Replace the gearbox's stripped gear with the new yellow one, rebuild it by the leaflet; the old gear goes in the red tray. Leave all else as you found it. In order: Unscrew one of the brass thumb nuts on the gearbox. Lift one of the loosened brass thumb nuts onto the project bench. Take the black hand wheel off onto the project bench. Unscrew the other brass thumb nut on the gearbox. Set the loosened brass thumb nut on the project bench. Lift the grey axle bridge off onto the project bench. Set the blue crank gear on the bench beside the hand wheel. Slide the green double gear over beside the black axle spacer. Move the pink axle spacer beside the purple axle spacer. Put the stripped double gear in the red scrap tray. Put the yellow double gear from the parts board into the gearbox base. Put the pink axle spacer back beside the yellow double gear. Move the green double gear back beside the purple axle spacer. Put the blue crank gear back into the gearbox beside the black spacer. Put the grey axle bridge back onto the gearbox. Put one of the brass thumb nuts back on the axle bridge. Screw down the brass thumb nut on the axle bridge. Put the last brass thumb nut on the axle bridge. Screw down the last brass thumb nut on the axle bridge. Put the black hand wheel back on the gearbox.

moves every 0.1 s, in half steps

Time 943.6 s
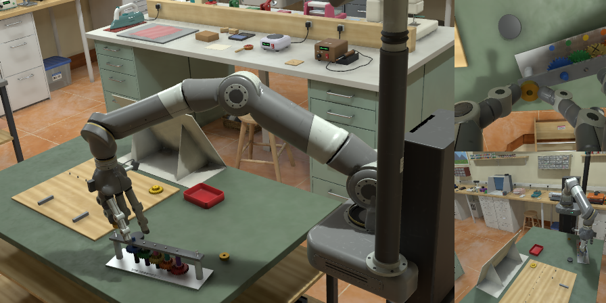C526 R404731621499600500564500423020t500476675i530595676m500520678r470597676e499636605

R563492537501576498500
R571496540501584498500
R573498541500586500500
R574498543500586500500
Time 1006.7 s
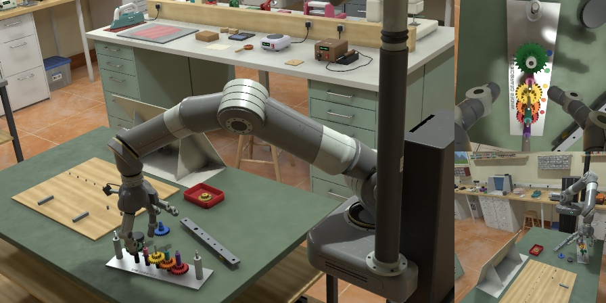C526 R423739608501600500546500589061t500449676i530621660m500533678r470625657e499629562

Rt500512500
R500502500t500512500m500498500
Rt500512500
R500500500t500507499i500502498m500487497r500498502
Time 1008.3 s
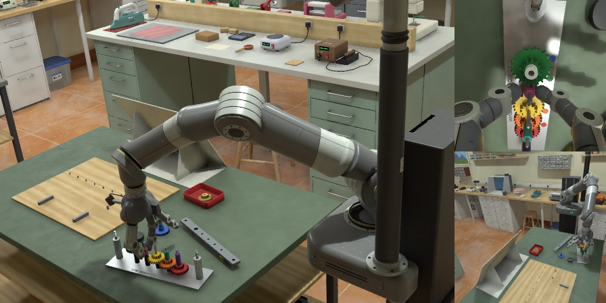C526 R423748608500600500546500589016t500476676i530625657m500516678r470619662e497633561

Rt500505500m500499499
Rm500500499
Rt500505500
Rt500501499i500499501m500494498
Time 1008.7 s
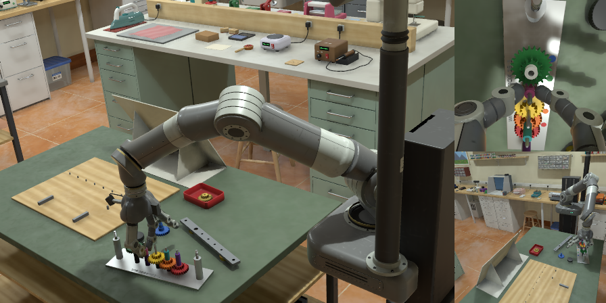C526 R423747608500600500546500589012t500481676i530625657m500516678r470619662e497633561

Rt500504498i500495505m500488496r500502498
Rt500507497i500493506m500483494r500498502
R500500500t500508497i500493506m500484494r500495504
Ri500492506r500494504
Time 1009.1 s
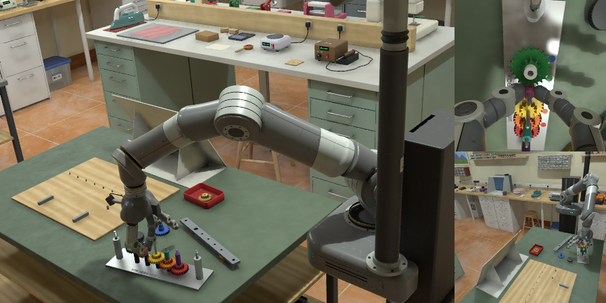C526 R423748609500600500546500589009t500481675i530619662m500513678r470616664e497633561

R498496499i500492506r500494504
R500482500i500492506r500493504
R501464498i500492505r500492505
R501452498i500492505r500492505
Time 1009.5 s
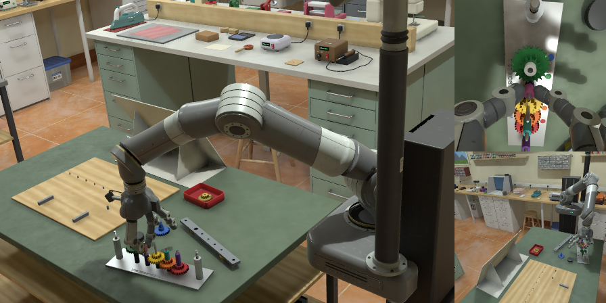C526 R423744609499600500546500589009t500481675i530609669m500513678r470607670e498631561

R503452497r500492504
R519464490i500494503
R534478482r500496502
R538492484i500496502r500495502
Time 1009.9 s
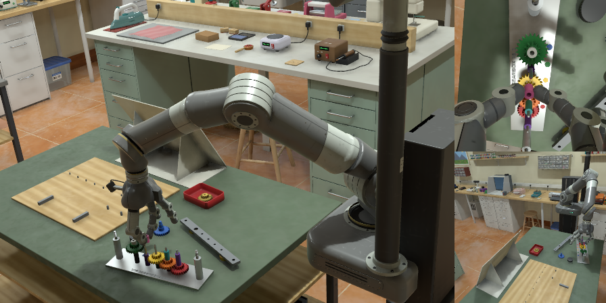C526 R426736606499600500546501589009t500481675i530601674m500513678r470599674e503625559

R531502485i500496502
R518504491
hold
Ri500497501
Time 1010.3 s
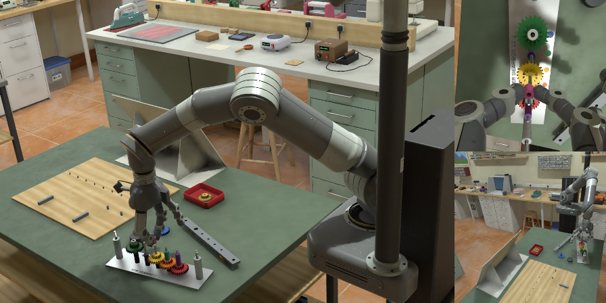C526 R431736604499600500546500589009t500481675i530598675m500513678r470595676e506622558

hold
R500500500501500498500
R499504502
R499510502503500499500
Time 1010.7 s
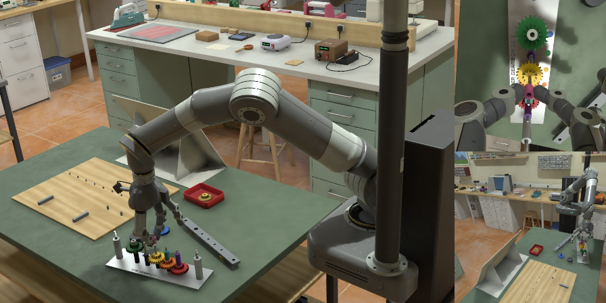C526 R431736604500600500546500589009t500481675i530595676m500513678r470595676e506623558

R499516502
R500516500503500499500
hold
R500502500
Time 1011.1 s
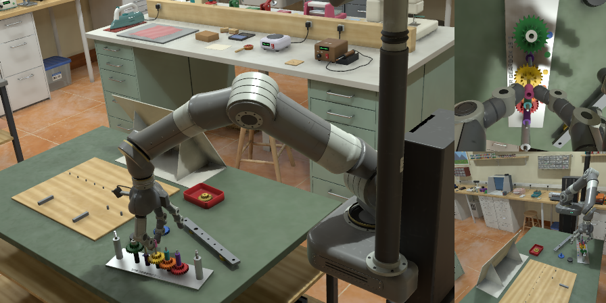C526 R430739605501600502546498589009t500481675i530595676m500513678r470595676e504625557

hold
hold
R500516500
R500530500
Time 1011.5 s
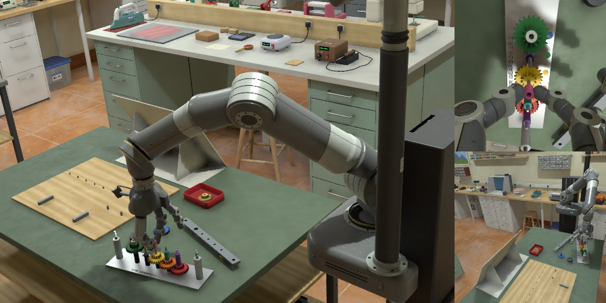C526 R430740605501600502546498589009t500481675i530595676m500513678r470595676e504625557

R500530500
R500522500
hold
R500504500
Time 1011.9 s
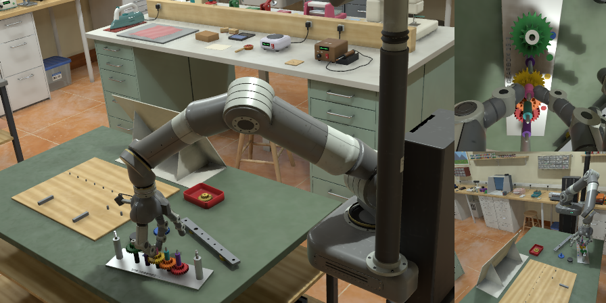C526 R430745605501600502546498589009t500481675i530595676m500513678r470595676e502627557

R500500500
hold
Rt500506498m500489496
Rt500502499m500496499
Rt500499500m500501500
Rt500498500m500502500
R500498500t500497500m500503500
R500486500t500496500m500504500
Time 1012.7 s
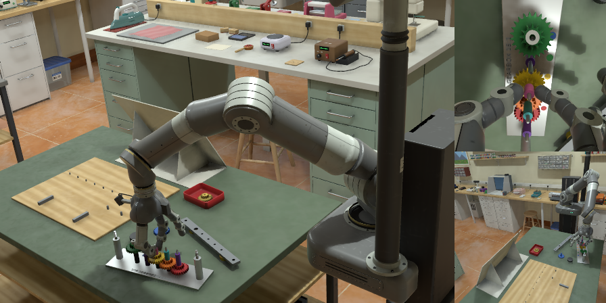C526 R430745604501600502546498589014t500478675i530595676m500516678r470595676e502627557

R497472503t500488500i500514492m500514499r500514493
R478464514t500480500i500520489m500521499r500520489
R458468523t500474500i500520488m500526500r500520488
R443482531498500499500i500516489m500521500r500515489
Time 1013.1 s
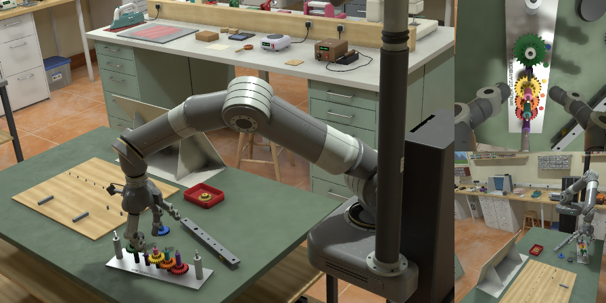C526 R424738608501600502546498589059t500457676i530615665m500540678r470615665e501627559

R440494532i500510492r500511491
R453500526497500501500i500507494m500506500
R469502515497500503500
R485500507i500504497r500502498
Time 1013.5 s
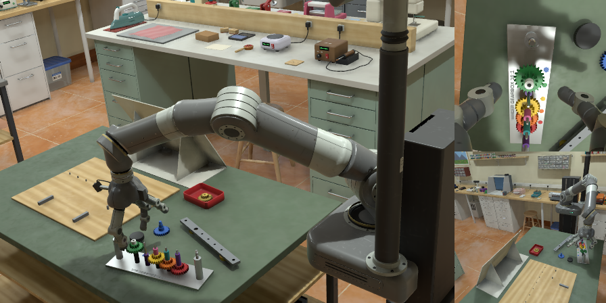C526 R415738613501600500546500589075t500450676i530622659m500548678r470623658e495635566

hold
Ri500502498
hold
Rt500504500m500496500
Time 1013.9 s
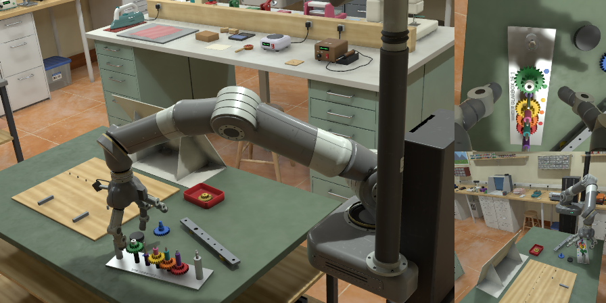C526 R414738613500600500546500589075t500450676i530625657m500548678r470624657e495635566

R500512500t500505500m500495500
R500524500500498500500t500505500m500495500
R502532501t500505500m500495500
R502532501500496500500t500505500m500495500
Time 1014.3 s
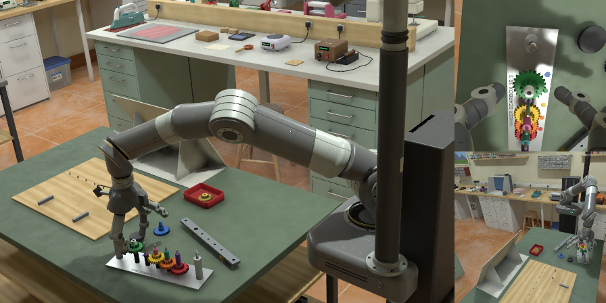C526 R415743613500600500545500589064t500455676i530625657m500542678r470624657e494636566

R501530498t500505500m500495500
R500526500t500505500m500495500
R502514501500498500500t500505500m500495500e496508494
Rt500505500m500495500
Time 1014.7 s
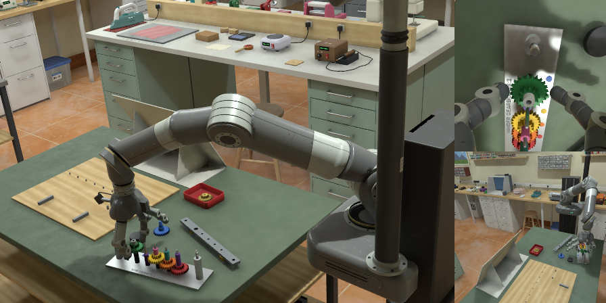C526 R415748613500600500543500590053t500460676i530625657m500536678r470624657e492639566

R500500500t500505500m500495500
Rt500505500m500495500
Rt500501500m500499500
Rt500505499i500497503m500491498r500498502
R500500500t500511497i500493506m500483495r500495505
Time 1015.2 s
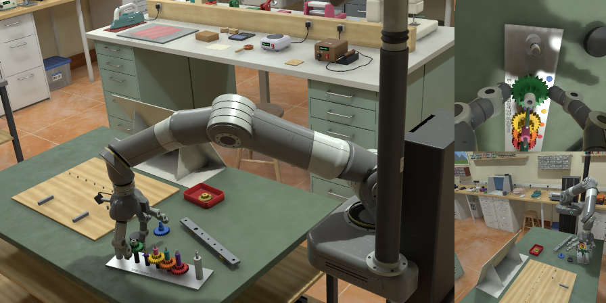C526 R415748613500600500543500590048t500463676i530625657m500534678r470624657e492639566

Rt500515496i500493506m500477493r500493506
R500496500i500492506r500492506
R500486500t500515496i500492506r500492506
R500472500i500492506r500492506
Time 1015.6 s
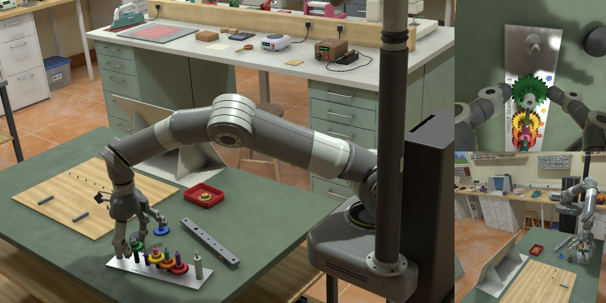C526 R415746613500600500543500590045t500464675i530615665m500532678r470615664e492639566

R500462500i500492505r500492505
R503460499i500492505m500478494r500492505
R520468490500494500500i500492505r500492505
R536482483500488500500i500492505r500492505
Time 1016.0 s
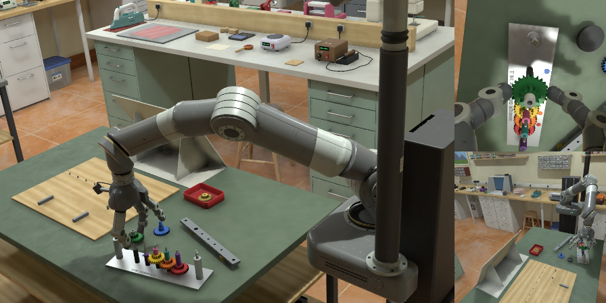C526 R416739612500600500541500591045t500464675i530605671m500532678r470606671e496634565

R536492481500488500500r500492504
R531500485500490500500
R516502491
Rm500478493r500496501
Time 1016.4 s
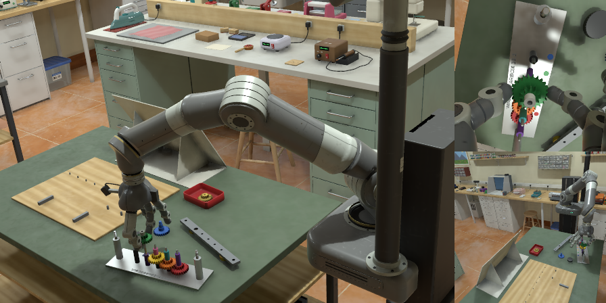C526 R423738608499600500535500594045t500464675i530600675m500532678r470598675e500628563

hold
hold
R502506501501498498500
R500512500
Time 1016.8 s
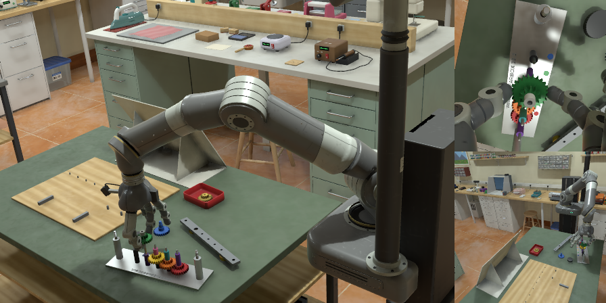C526 R423739608500600500534500594045t500464675i530599675m500532678r470594676e500628563

R500516500503500499500
R500514500
R500508500
R500502500
